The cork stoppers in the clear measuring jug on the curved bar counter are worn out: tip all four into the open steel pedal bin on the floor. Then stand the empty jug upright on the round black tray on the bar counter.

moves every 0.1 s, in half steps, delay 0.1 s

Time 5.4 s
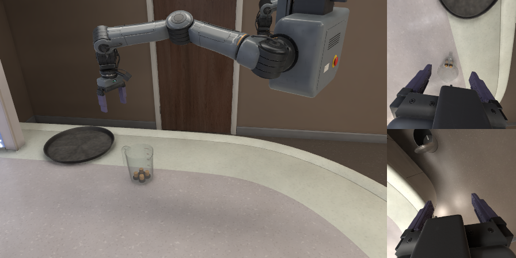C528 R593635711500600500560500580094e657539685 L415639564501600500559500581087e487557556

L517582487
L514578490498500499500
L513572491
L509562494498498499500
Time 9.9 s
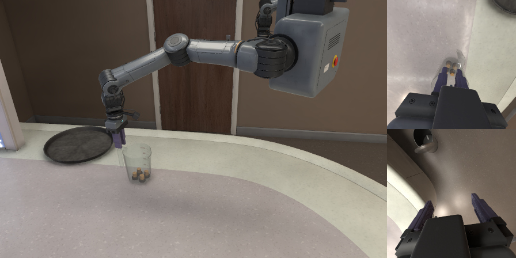C528 R593635711500600500560500580094e657539685 L419676550504600499527500596022e484576555

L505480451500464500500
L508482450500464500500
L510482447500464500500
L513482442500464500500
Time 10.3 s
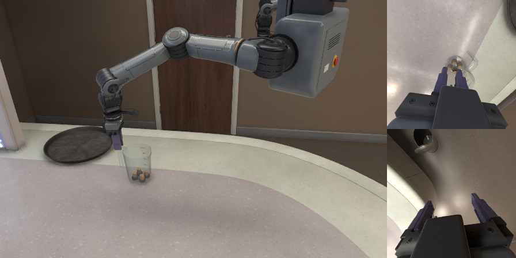C528 R593635711500600500560500580094e657539685 L420671540504600501499500600018e483571554

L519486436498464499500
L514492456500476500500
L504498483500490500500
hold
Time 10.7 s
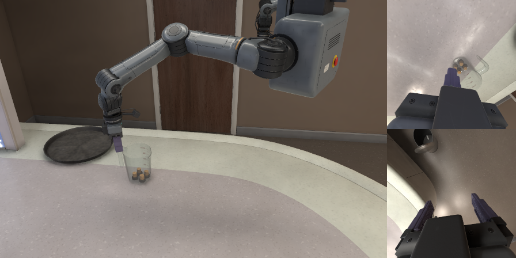C528 R593635711500600500560500580094e657539685 L423669529503600501478499597000e483566552

hold
L495504518500506500540
L491508540500514500540
L488510552500520500540
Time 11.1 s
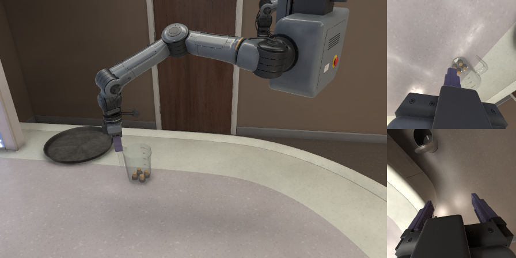C528 R593635711500600500560500580094e657539685 L422669532503600501480500598000e483567552

L489514555500522500540
L488516556500526500540
L488518556500528500534
L487518554500530500500
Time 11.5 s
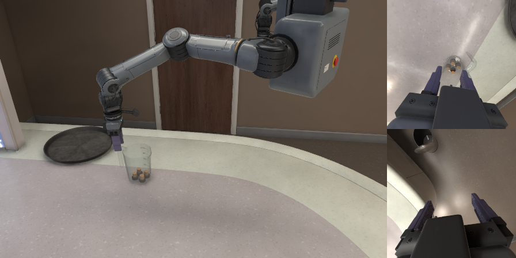C528 R593635711500600500560500580094e657539685 L419673544504600500499500600053e483571554

L489520547500534500500
L491522540500534500500
L493524533500534500500
L494524525502534501500
